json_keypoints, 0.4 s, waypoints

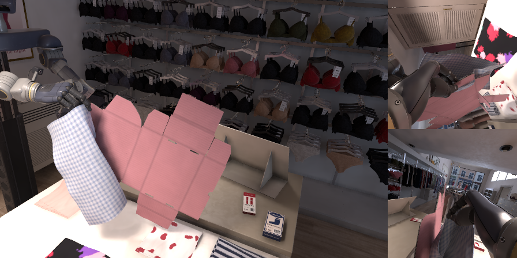R 781 -198 495, 53 53 -67, 77 4 64, 0, tips 9 45 123, 20 37 120, 6 57 130, -10 43 56, -22 42 51. L 707 -170 353, 82 6 -57, -11 99 -5, 0, tips 16 -40 125, 26 -53 126, 6 -52 123, -10 -43 56, -22 -42 51. Base. Camera 1460 -783 820, -40 82 -41, 88 46 7
{"right": {"points": [718.2, -261.3, 574.7, 773.6, -198.4, 488.3, 789.0, -197.6, 501.0], "thumb": [9.4, 44.7, 122.9], "index": [20.1, 37.3, 120.2], "middle": [6.2, 57.0, 129.7], "ring": [-9.8, 43.4, 55.6], "little": [-21.8, 41.5, 50.7]}, "left": {"points": [609.1, -177.1, 421.5, 706.1, -159.7, 352.4, 708.4, -179.5, 353.5], "thumb": [15.8, -39.9, 124.6], "index": [25.6, -53.1, 126.1], "middle": [5.6, -51.9, 123.3], "ring": [-9.9, -42.9, 56.1], "little": [-21.8, -41.6, 50.5]}, "base": [0.0, 0.0, 0.000]}

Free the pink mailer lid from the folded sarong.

{"right": {"points": [717.8, -261.6, 576.0, 773.5, -198.8, 489.7, 788.8, -198.1, 502.4], "thumb": [18.4, 71.4, 109.8], "index": [18.7, 32.9, 117.9], "middle": [4.4, 33.8, 116.6], "ring": [-9.9, 43.6, 55.4], "little": [-21.4, 41.5, 50.7]}, "left": {"points": [609.1, -177.2, 420.2, 706.1, -159.5, 351.1, 708.4, -179.3, 352.1], "thumb": [18.2, -67.8, 111.6], "index": [21.2, -41.0, 121.1], "middle": [5.2, -44.5, 119.3], "ring": [-10.0, -43.1, 56.1], "little": [-21.5, -41.6, 50.4]}}
